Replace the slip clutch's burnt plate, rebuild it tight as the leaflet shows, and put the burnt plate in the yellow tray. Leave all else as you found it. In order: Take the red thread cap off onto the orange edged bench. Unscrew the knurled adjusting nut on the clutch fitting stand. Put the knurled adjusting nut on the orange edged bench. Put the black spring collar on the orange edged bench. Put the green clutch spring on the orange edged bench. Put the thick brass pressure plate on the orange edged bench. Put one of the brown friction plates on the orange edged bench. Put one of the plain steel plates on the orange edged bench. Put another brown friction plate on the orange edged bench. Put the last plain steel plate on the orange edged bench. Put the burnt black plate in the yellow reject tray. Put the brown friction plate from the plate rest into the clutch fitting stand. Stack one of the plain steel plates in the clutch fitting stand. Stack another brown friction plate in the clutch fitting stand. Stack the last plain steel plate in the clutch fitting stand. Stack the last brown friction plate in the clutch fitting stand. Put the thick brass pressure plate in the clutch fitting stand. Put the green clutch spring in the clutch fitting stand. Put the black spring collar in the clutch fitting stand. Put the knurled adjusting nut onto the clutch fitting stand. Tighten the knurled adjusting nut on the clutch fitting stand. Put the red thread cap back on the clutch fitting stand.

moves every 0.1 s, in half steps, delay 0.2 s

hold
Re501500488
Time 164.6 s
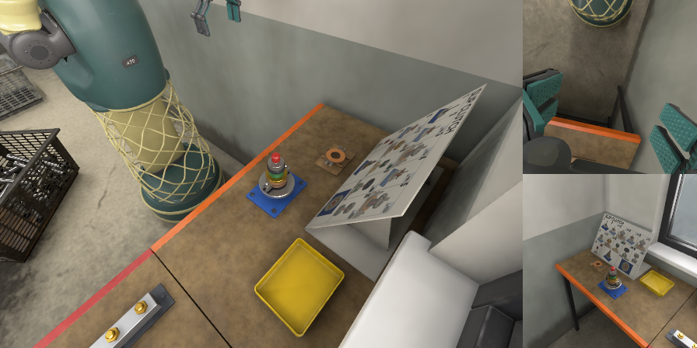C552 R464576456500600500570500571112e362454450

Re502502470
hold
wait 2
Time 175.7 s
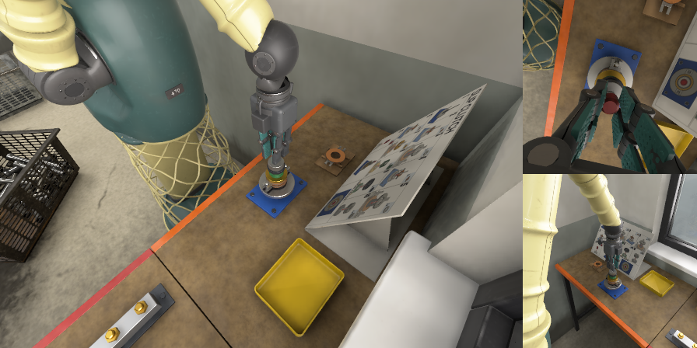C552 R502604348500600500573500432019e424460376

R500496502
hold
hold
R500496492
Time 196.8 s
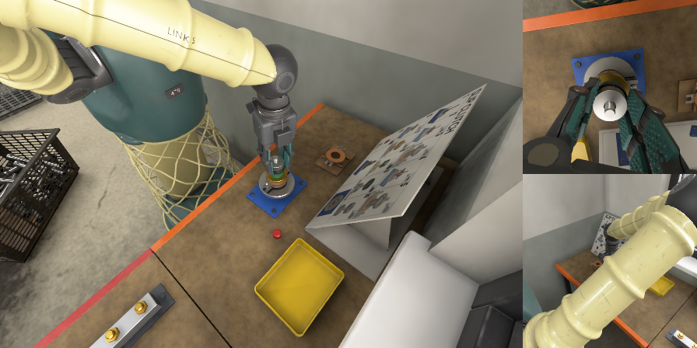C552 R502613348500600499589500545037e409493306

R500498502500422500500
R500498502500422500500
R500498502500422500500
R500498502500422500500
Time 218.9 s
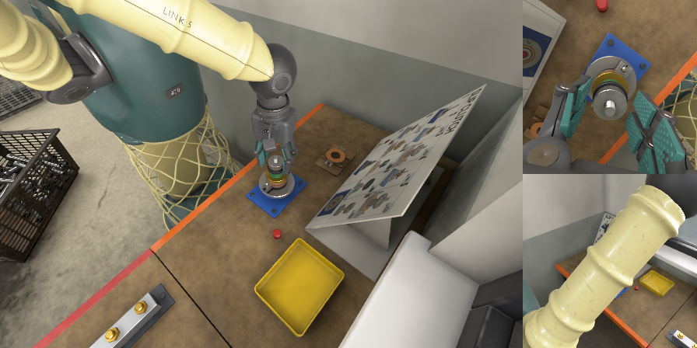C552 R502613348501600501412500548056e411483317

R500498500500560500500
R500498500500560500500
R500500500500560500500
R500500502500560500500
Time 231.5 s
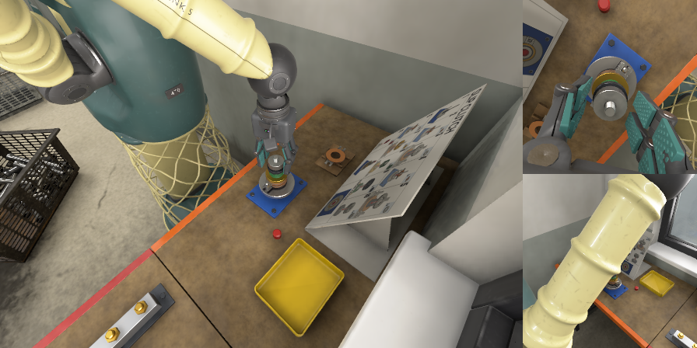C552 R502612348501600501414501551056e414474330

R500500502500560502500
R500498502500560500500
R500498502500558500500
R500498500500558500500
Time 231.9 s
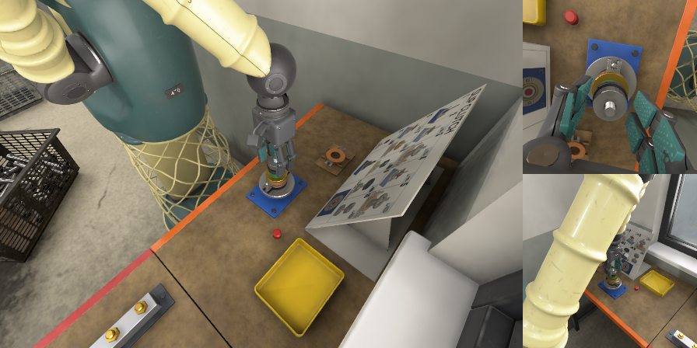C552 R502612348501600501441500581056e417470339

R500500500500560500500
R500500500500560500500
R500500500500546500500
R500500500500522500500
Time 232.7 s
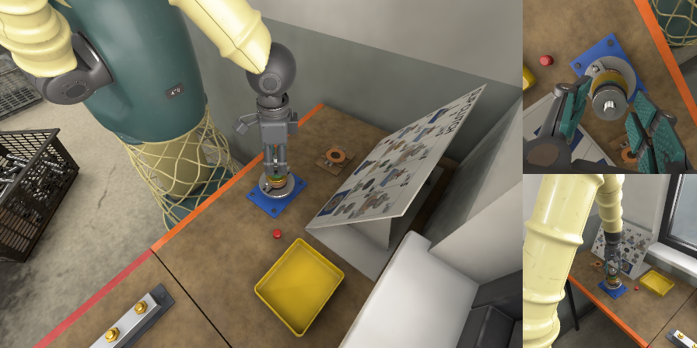C552 R502612348501600500505500600056e423465356

hold
hold
R500500500500500500460
R500500500500500500460
R500498500500500500460
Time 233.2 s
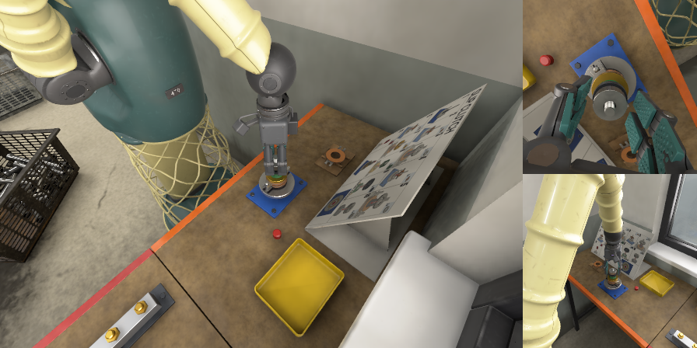C552 R502612348501600500505500600056e423465356

R500500500500500500463
hold
hold
hold
hold
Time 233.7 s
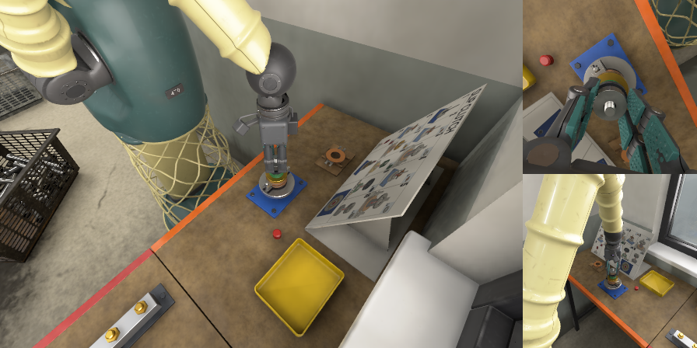C552 R502612348501600500505500600037e422465356

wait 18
R500498500500482500500
R500498500500452500500
R500498500500432500500
R500498500500426500500
R498498500498426500500
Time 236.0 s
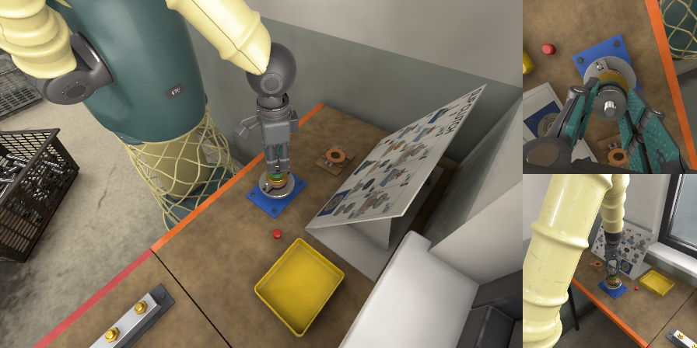C552 R503612348501600500474500597037e420467348

R498498500498426500500
R500498500500444500500
R500498500500474500500
hold
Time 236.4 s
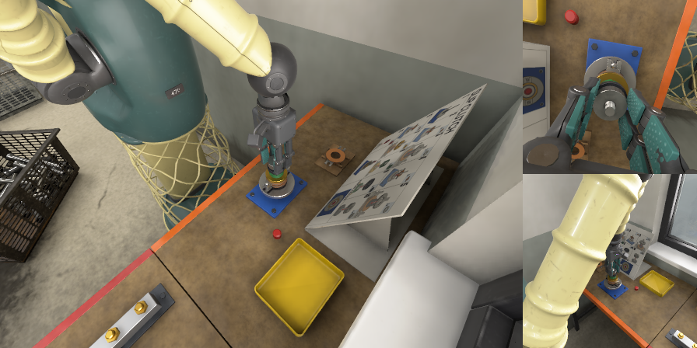C552 R502612348501600501430500571037e416471336

hold
R500500500500500500500
R500498500
hold
R500500500
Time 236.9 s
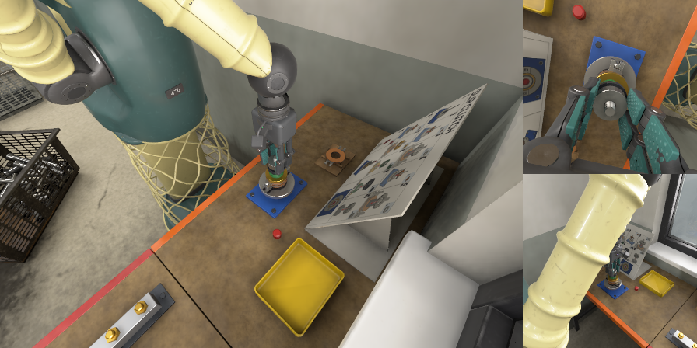C552 R502612348501600501427500569037e416472335

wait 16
R500500500500500500519
hold
hold
hold
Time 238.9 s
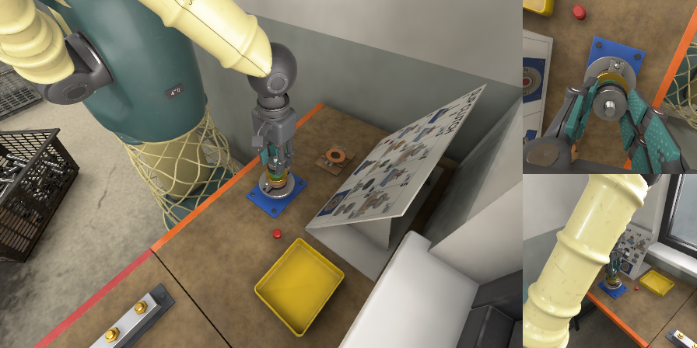C552 R502612348501600501427500569056e416472335

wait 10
R500500502500500500460
R500500502500500500460
R500500500500500500460
R500500500500500500463
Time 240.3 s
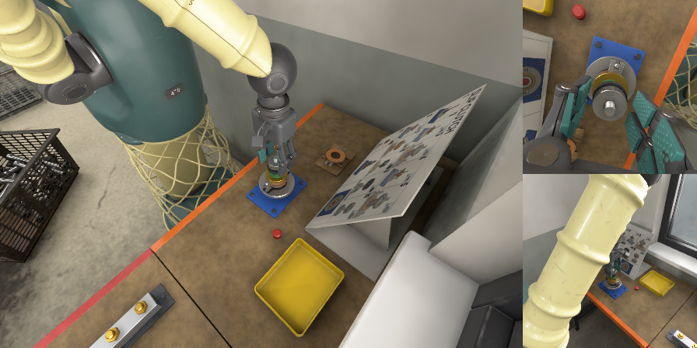C552 R502613348501600501427500569037e416472335

hold
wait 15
R500500500500494500500
R500500500500480500500
R500500500500472500500
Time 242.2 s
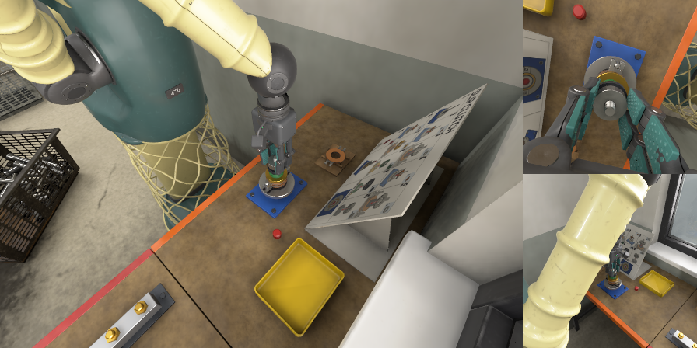C552 R503612348501600500427500568037e416472335

R500500500500470500500
R500500500500470500500
R500500500500470500500
R500498500500468500500
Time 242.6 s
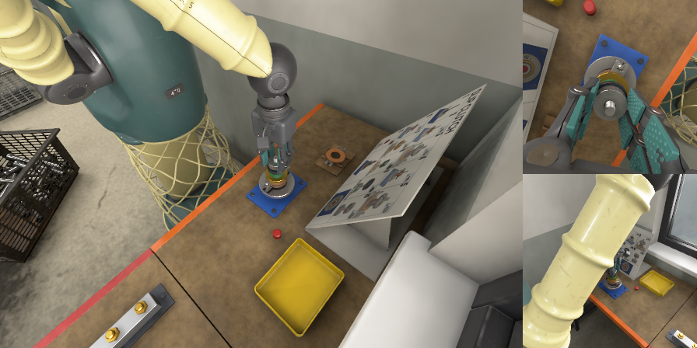C552 R503612348501600501415500552037e414474330

R500498500500468500500
R500498500500470500500
R500498500500472500500
R500498500500470500500
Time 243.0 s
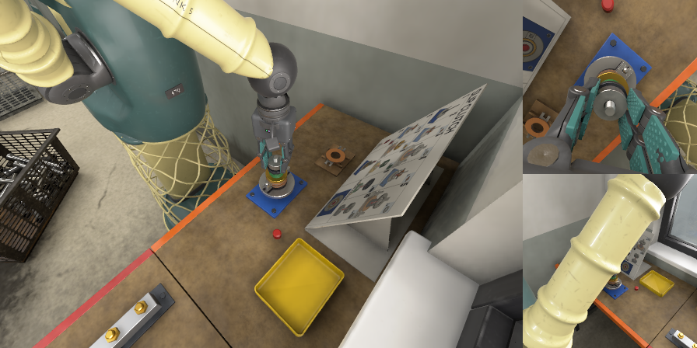C552 R502612348501600501405500530037e413477325

R500498500500470500500
R500498500500470500500
R500498500500470500500
R500498500498470500500
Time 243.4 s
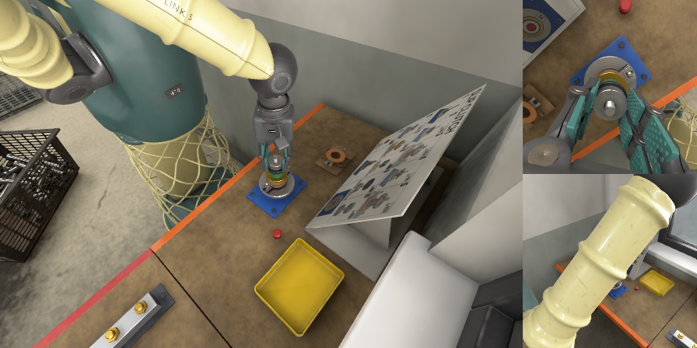C552 R502612348500600501401500511037e412479321

R500498500498470498500
R500498500500470498500
R500498500500470500500
R500498500500476500500
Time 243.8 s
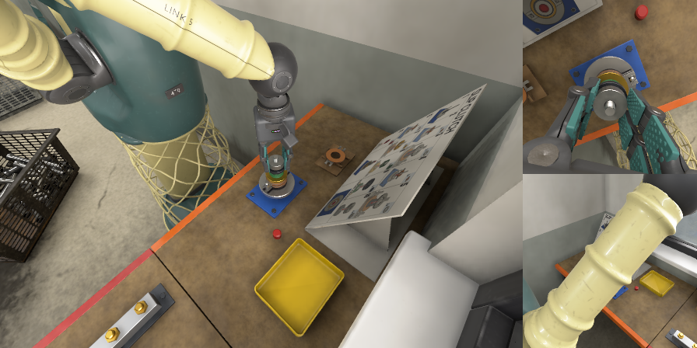C552 R502612348500600501401500485037e411483316

hold
hold
R500500500500496498500
R500498500500474498500
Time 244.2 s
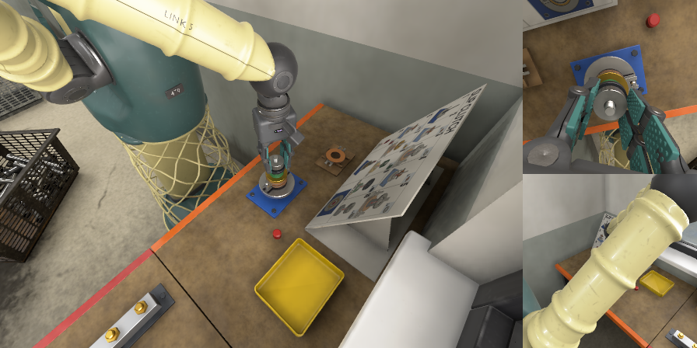C552 R502612348500600501404500472037e410485314

R500498500500450498500
R500498500500440498500
R500498500500440498500
R500498500500440498500
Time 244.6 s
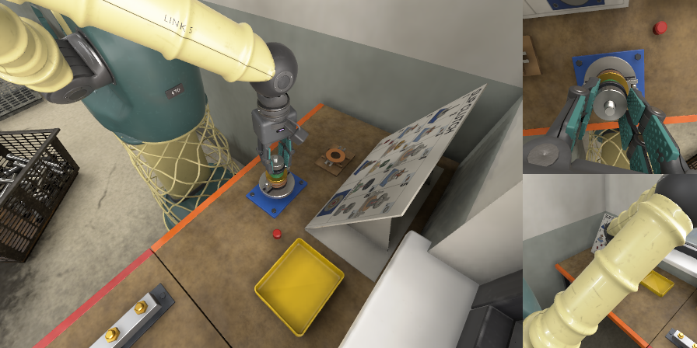C552 R502612348500600501414500448037e409489309

R500498500500440498500
R500498500500440498500
R500498500500440498500
R500498500500440498500
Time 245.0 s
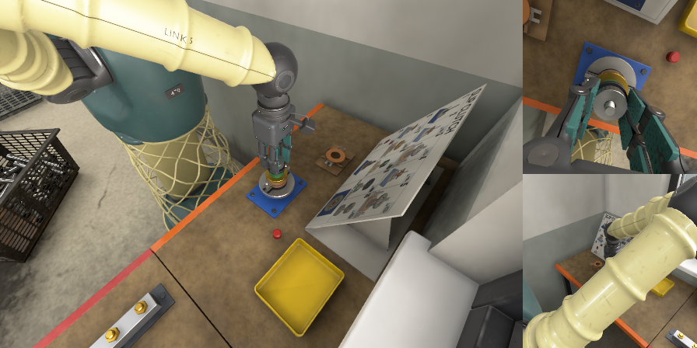C552 R502612348500600501442500419037e408493305

R500498500500440498500
R500498500500440498500
R500498502500444498500
R500498502500466498500
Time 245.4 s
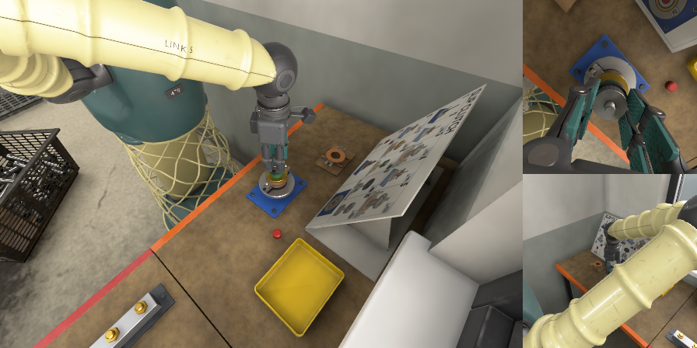C552 R502612348500600500490500400037e407500298

hold
R500498502500498500500
hold
hold
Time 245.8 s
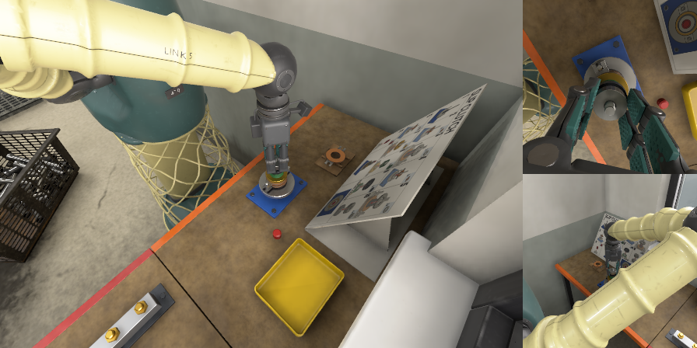C552 R502612348501600500511500401037e406502297

R500500500
hold
R500498502
hold
R500500500
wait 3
